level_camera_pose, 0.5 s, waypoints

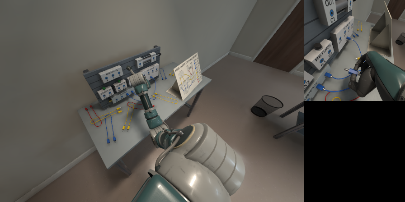R -87 508 588, -38 88 27, 71 9 70, 3, tips 18 34 106, 18 58 107, 6 45 63, -10 44 55, -23 42 50. Base. Head -50 48. Camera 1448, 0 74 67, 100 0 0
R478627397462588527571509570003t500500500i500500500m500500500r500500500l500500500 B500500500 E500500

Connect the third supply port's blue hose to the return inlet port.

R467632410463588529574509567000t501511494i502490495 E501500
